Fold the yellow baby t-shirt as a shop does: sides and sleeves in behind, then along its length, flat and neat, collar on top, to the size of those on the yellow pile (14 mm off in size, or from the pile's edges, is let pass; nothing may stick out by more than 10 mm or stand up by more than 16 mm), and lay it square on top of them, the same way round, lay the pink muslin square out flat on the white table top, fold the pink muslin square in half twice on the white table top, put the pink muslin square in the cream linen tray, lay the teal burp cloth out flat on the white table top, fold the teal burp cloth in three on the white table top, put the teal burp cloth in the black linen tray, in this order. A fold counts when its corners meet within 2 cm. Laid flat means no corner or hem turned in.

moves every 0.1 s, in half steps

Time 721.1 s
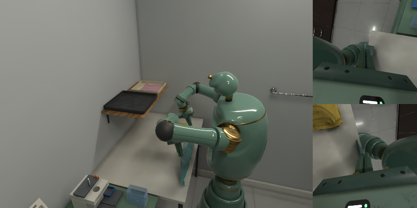C526 R559697564539592494588461472002e579648627 L531698478524586455412539528002e506623435

R522474492499500494500 L520472494499500494500
R522474492499500494500 L520474491499500494500
R522476492499500494500e503494502 L520478491499500494500
R520482494497500493500 L522482492497500493500
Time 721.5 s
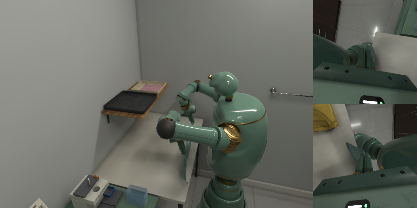C526 R563693563542591493587458473002e580645627 L535693476527585455414542528002e507620433

R518490495 L520488494
R518494495499500494500 L520494494498500496500
R519496493499500494500 L518496495499500494500
R519498493 L519498493499500494500
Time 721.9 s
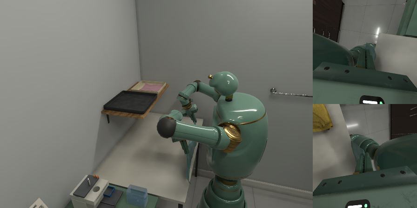C526 R567690561546589492585454473002e580644628 L540691475530583453415546527002e508619433

R520498494498500496500 L519498493
R520498494498500496500 L520498494499500497500
R519498493499500494500 L519498496499500494500
R516498494 L518500495
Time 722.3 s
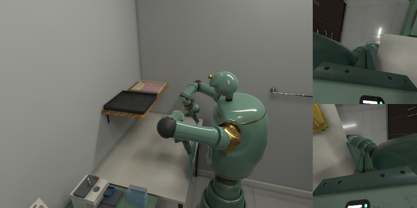C526 R571690560548587491583451474002e581644628 L544690474533582453417549527002e508619433

R516498494499500497500 L516500494499500497500
R515498495499500497500 L516498494499500497500
R515498495 L515498495
R512498496499500497500 L511498498499500497500
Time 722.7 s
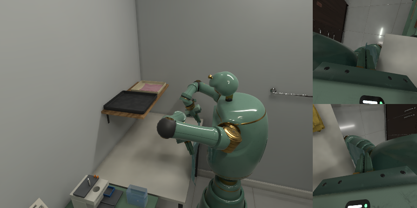C526 R574690559550586491583450474002e581644628 L547690473534581452418550527002e508619433

R509500497 L508500498
hold
hold
R500498500
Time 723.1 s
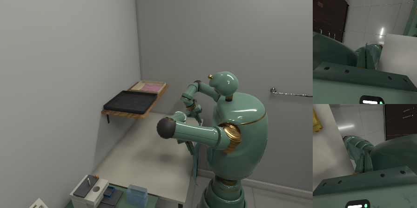C526 R575690558550586491582449474002e582645628 L548690472535581452418551527002e508619433

hold
hold
hold
hold
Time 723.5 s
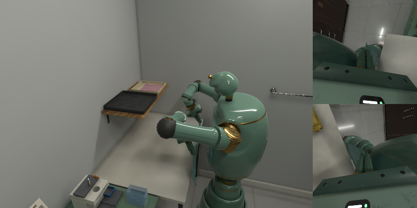C526 R575690559550586491582449474002e582645628 L548690472535581452418551527002e508619433

hold
hold
hold
hold
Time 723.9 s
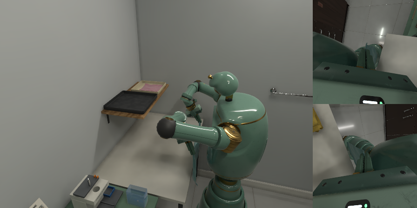C526 R575690559550586491582449474002e581645628 L548690472535581452418551527002e508619433

hold
hold
hold
hold
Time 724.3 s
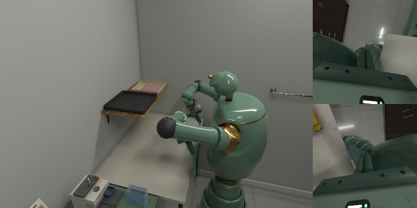C526 R575690559550586491582449474002e581645628 L548690472535581452418551527002e508619433

hold
R502508501 L501508498
R503518499 L501518498
R501528498 L501526498
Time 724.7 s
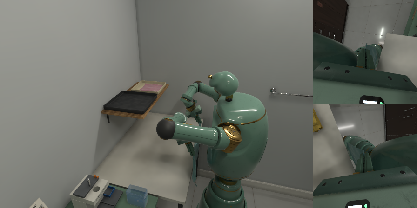C526 R575693559550586491582449474002e582646628 L548693472535581452418551527002e507621433

R501532498 L503530499
R503534499 L503534499
R503534499 L502536501
R503534499 L502532501
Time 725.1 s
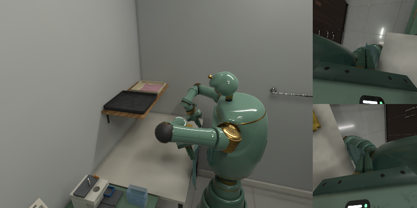C526 R575700558550586491582449474002e582651628 L548700472535581452418551527002e505626435

R500532500 L502530501500500500500
R500526500 L501526498
R500522500 L501522498
R497518501 L497516501
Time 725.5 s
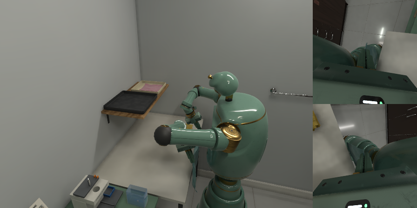C526 R575706559550586491582449474002e582655628 L548706472535580452418551526002e504631436

R494512501499500502500 L493512503501500503500
R487508506501500503500 L485510505
R481508507501500503500 L480510506501500503500
R474508507501500503500 L476508508
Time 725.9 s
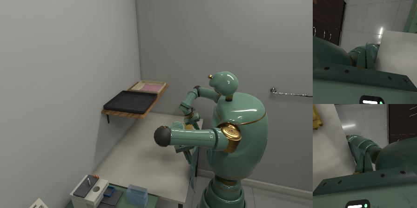C526 R573708560549587491583450474002e582656627 L545708473534581452418550527002e504632436

R470506509502500504500 L473506509501500503500
R469506511502500504500 L467506510502500504500
R467508510501500506500 L467508510502500504500
R467508510 L467508510500500504500
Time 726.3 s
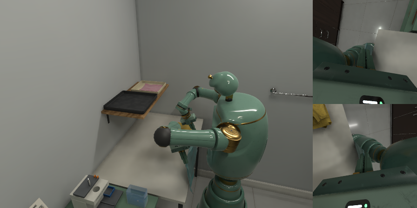C526 R565710562546588492584453473002e581657627 L538710476532582453416548527002e504633436

R469510511501500503500 L467510510500502504500
R469514511501500503500 L470514509
R470516509502498504500 L471518508502500504500
R470520509502500504500 L471520508
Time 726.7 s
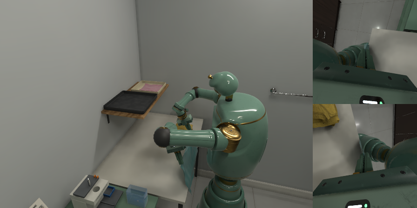C526 R558713564545589493585455474002e579658625 L531713478530583453415546527002e503635438

R471522508e494520494 L470522509502500504500
R471524508501500503500 L470524509
R470526509501500506500 L470526509501500503500
R469526511 L470528509502500504500
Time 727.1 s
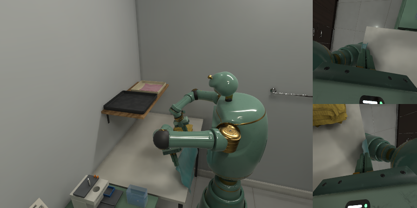C526 R552718566543590493586457473002e577662624 L524719480528584454415544528002e503639439

R469528511501500503500 L469528511502500504500
R470528509501500503500 L469528511
R470528509502500504500 L469528511501500503500
R467528510 L469526511501500506500
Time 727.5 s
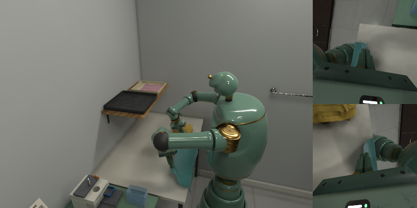C526 R545725568542591494587458473002e575665622 L518725482527585454414542528002e503643441

R467528510500500504500 L467526510
R467530510500500504500 L467528510
R467530510502500504500 L467530510501500503500
R467530510502500504500 L467530510
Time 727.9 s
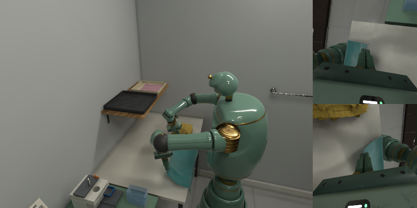C526 R538731571540591494587460473002e573669618 L510731484525585454413541528002e503648444

R467528510 L469530511502500504500
R469528511501500503500 L469528511
R470526509501500503500 L470526509
R473524509 L473524509501500503500
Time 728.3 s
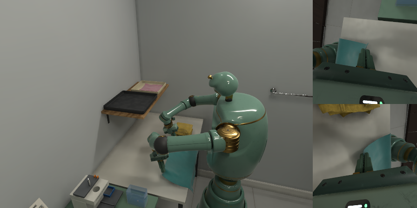C526 R531737573539592494588461473002e570672615 L504737487525586455413540528002e503654448

R474522507501500503500 L474522507
R477520506 L477520506
R477518506 L478518508
R478518508 L478518508
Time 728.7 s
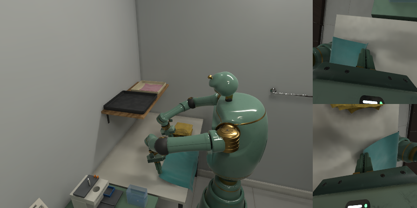C526 R526742574538592494588461473002e568675611 L499742488524586455412539528002e504658451

R480516506 L480516506
R485514505 L483514504
R489510502 L489510502
R494504501 L493504503
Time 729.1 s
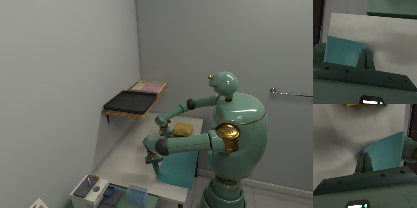C526 R522745575538592494588462473002e566677608 L495745489524586455412539528002e505661454

hold
hold
hold
hold
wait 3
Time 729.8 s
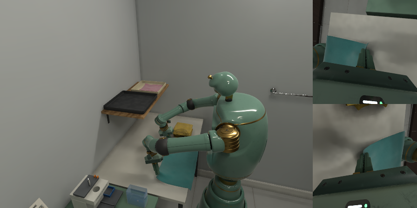C526 R522745575538592494588462473002e566677608 L495745489524586455412539528002e505661454

R496502502 L497502501
R491504503 L493504503
R487504506 L490506505503500499500
R484504506502500501500 L487506506
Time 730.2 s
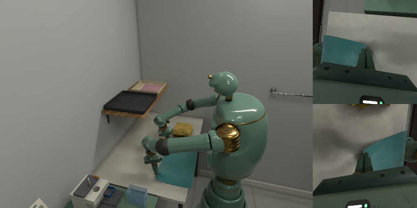C526 R521745576538592494588462473002e565677607 L494745490524586456412539528002e505662455

R484506506 L485508505503500499500
R484506506 L485508505504500500500
R485506505 L485508505
R485506505 L485508505
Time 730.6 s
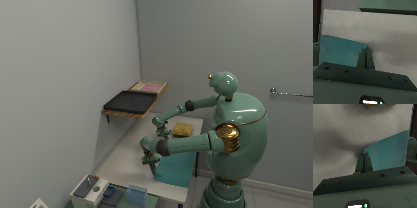C526 R517747577538592495588462472002e563678604 L490747491524587458412538529002e506664456

R485508505 L487508506503498499500
R486508503 L488506504504498500500
R488508504 L488508504504498500500
R488506504 L489508502
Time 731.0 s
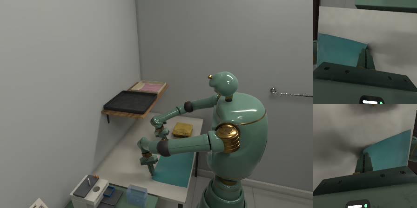C526 R514749578538592495588462472002e561678601 L487749492525588460412538529002e507666458

R490506505 L489508502503500499500
R491506503 L488506504506500499500
R493506500 L491506503
R494506501 L494504501
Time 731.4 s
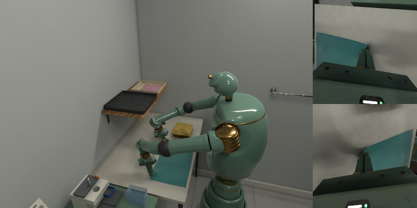C526 R512750579538592495588462472002e559679598 L485751493526589463412538530002e508668460

L497502501
R500500500
L500500500500498500500
hold
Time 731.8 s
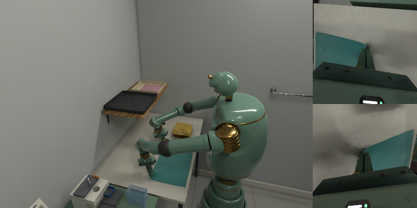C526 R511751579538592495588462472002e559679598 L484751493527589463412538529002e508669460

hold
R500498500500500500514 L500498500500500500515
R497498501500500500513 L500496500500500500511
R494496501 L497496501
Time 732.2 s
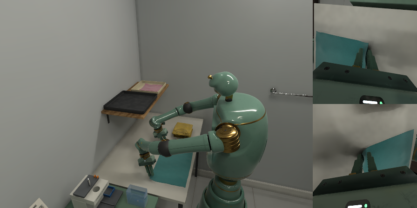C526 R511751579538592495588462472015e558679597 L484751493527589463412538529013e508669461

R492496502500500500510 L494498501500500500508
R492496502 L493498503
R491494503500500500517 L493496503500500500507
R489494502 L492494502
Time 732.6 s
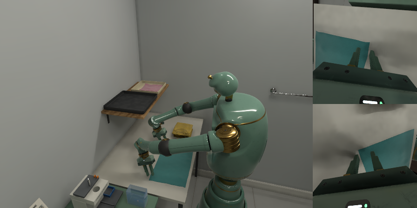C526 R509750580538592495588462472034e557678596 L482750493527589463412539529028e509669462

R489494502500500500510 L492494502502500501508
R491496503 L492496502
R492494502500500500504 L493496503500500500504
R494494501 L496494502
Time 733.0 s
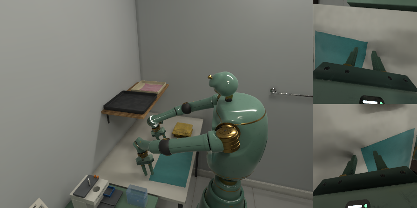C526 R507749580538592494588461472048e555677593 L481750494527589463412538529040e509669464

R496492502502500501500 L496492500
R496490502503500507500 L496488500504500505500
R499486502502502511500 L499484502506500509500
R500482500504502519500 L500478500510498514500
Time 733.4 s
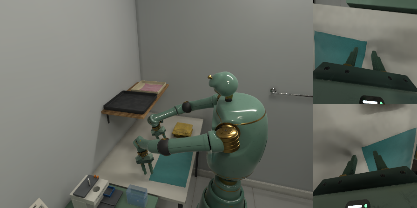C526 R506747581533594496590467471048e556677596 L480747494523591466411534530040e508667461

R500478500505500525500 L500474500515496517500
R500478500506500528500 L500474500519496519500
R501478498507502526500 L501474503520498517500
R506478494505512518500 L502476504516508513500
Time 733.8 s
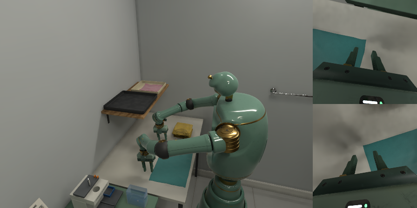C526 R506742581514599501594487469048e564676607 L480742495511597479407517532040e504660447

R510478488501520510496 L503478502511518505500
R516480479501526506500 L505480503508524503500
R520480473502528504500 L507480504507526500500
R523478465502526504500 L507480504507528500500
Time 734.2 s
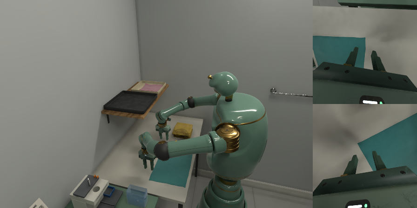C526 R509738576509600500587492451044e567674611 L481737495505598483414513549040e504657441

R523478460501526506500 L508480505506528502500
R525482454500528504500 L507480507508526503500
R527484451500528504500 L509482508509526501500
R528484449501528506500 L509484508509528501500
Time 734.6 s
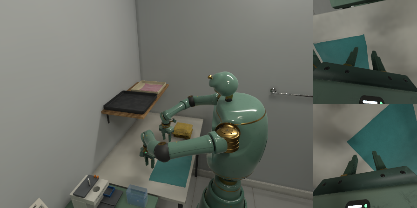C526 R515734566505600499575496434044e568672613 L483733497501599489426509566040e504656437

R528486449502528504500 L509488508506528502500
R526490448502528504500 L509490508506526502500
R525492447501528506500 L506494509508528503500
R521494445501528503500 L507496507506528502500
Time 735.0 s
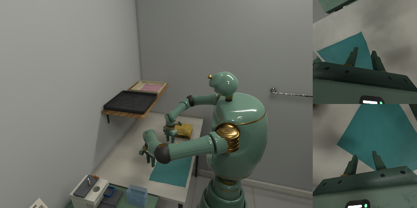C526 R520732555501600500560500420044e566671611 L484732499498600494441504581040e504656434

R521496442500530500500e480506475 L507496507503530499500
R521498438498532499500 L507498507500532500500
R520500432500532500496 L509500508502532501500
R519498427500534500500 L509498508502534501500
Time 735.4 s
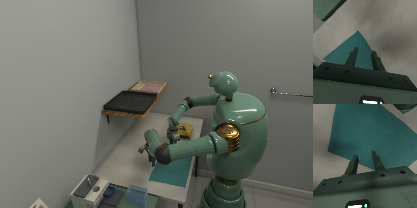C526 R524732541501600500540500408040e560671605 L486732500496600495462503592040e504657434

R519496422500536500500 L507498507502534501500
R522496419498534499500 L506498509502534501500
R520496418498534499500 L508498510500534500500
R518498417500534500500 L508498510500534500500
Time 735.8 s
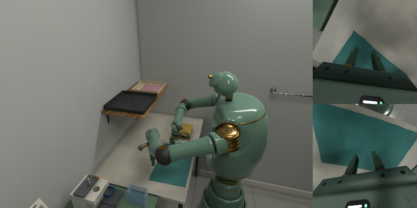C526 R528731524502600500514500401040e552670593 L487731502495600497486502599040e504659434

R517498418500534500500 L506498509502534501500
R516498420499532502500 L507498507502532501500
R517500423499532502500e479504434 L507498507502530501500e499498502
R514500426500530500500 L506498509502528501500
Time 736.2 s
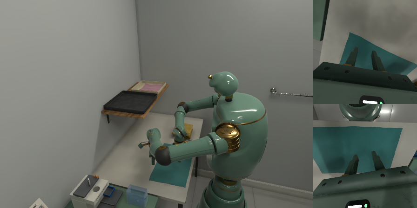C526 R532731507501600500490500400040e546669579 L488731503494600499510501599040e504659435

R512500434498526499500 L506498509500526500500
R510498440497522501500 L506498506500524500500
R510500447499520502500 L506498506502522501500
R508498458500518500500 L504498505502518501500
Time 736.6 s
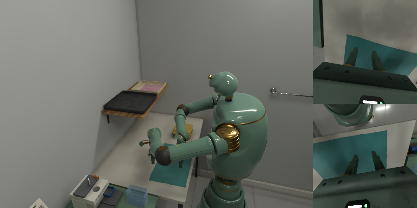C526 R534731494501600500474500403040e543669566 L489731505494600501527501596040e504660435

R507498467500514500500 L503500502500512500500
R505500482 L503500502500506500500
hold
hold
R500498500
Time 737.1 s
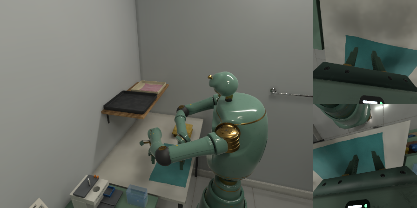C526 R534731491501600499470500405040e543668562 L490731505494600501531501595040e504660435

hold
hold
B500503500
B499513500
B497525499
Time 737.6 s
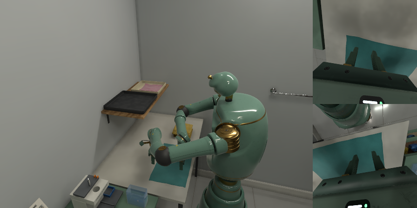C526 R534731489501600499470499405040e542668560 L489731503494600501531501595040e504660433

B496532499
B497533499
B498527499
B498516500
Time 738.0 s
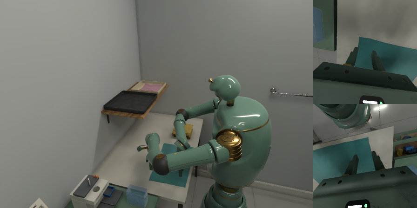C526 R531731476501600500469500405040e540668547 L486731490494600502531501595040e501660420

hold
hold
hold
hold
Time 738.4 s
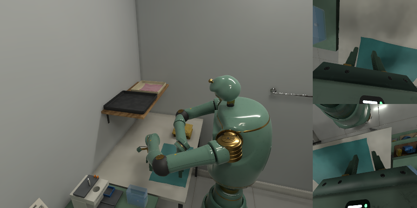C526 R531731475501600499469500405040e540668546 L486731489494600501531501595040e501660419

hold
hold
hold
hold
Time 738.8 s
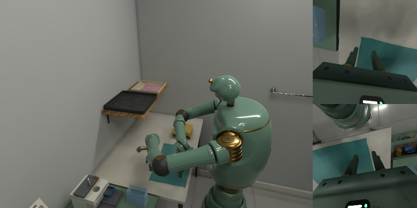C526 R531731475501600499469500405040e540668546 L486731489494600501531501595040e501660419

hold
R501508498 L501508498501500498500
R501518498503500499500 L501518498
R503528499 L501528498502500497500
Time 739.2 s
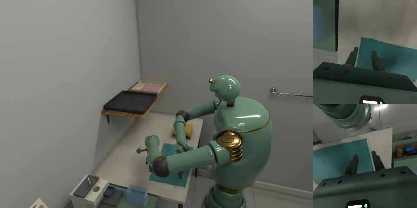C526 R531734474501600501470501405040e540669545 L486734489495600502531500595040e501662419

R503532499503500499500 L503530499503500495500
R501534498503500499500 L504534498503500495500
R501536498504500498500 L502536497502500497500
R501534498503500499500 L502534497502500497500
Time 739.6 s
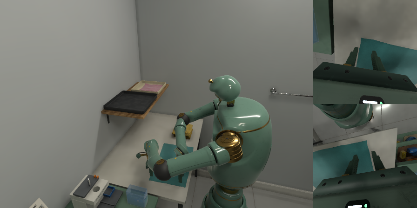C526 R531741474502600503469503405040e541674543 L487740488498600503531497595040e503666419

R501532498503500499500 L501532498502500497500
R503530499 L501530498502500497500
R503526499502500501500 L501526498
R501520498 L503522499
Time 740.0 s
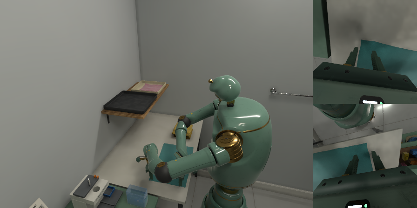C526 R531748474503600505470505405040e543677541 L487748488501600505531495595040e504671419

R500518500 L502518501
R500518500 L500516500
R500516500 L500514500
R500512500 L502512501
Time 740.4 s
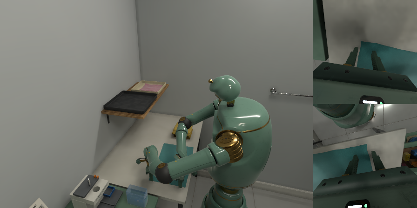C526 R531751474502600505470505405040e544680540 L487751488501600505531495595040e504673420

R502510501 L502510501
R502510501 L500508500
R500508500 L500508500
R501506498 L500506500
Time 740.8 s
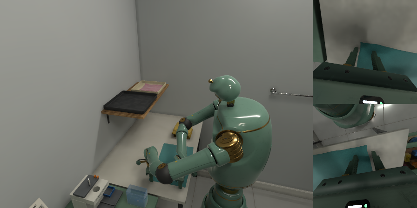C526 R531754474502600505470505405040e545681540 L487753488500600505531495595040e505674420

R501504498 L501504498
hold
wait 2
R500500500 L502500501
R500504500 L502504501
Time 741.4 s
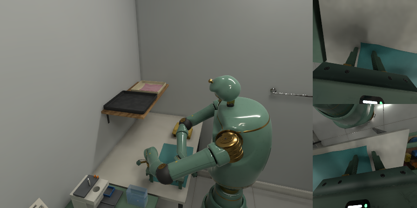C526 R531754474502600504470505405040e545681539 L487754488500600505531495595040e505674420

R502506501 L502506501
L500506500
L500508500
hold
